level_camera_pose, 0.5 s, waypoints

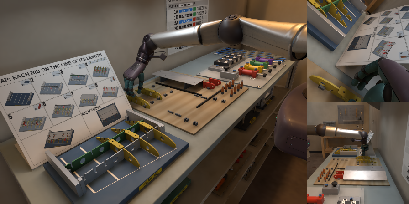R -106 376 838, -7 100 5, -70 -2 -71, 24, tips 15 27 124, 24 66 126, 7 66 125, -10 40 66, -21 39 59. Base. Camera 444, -3 46 89, 100 7 0
R473594460493600505430498429024t500500500i500500500m500500500r500500500l500500500 B500500500

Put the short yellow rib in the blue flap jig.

R473598460493600505430498429024
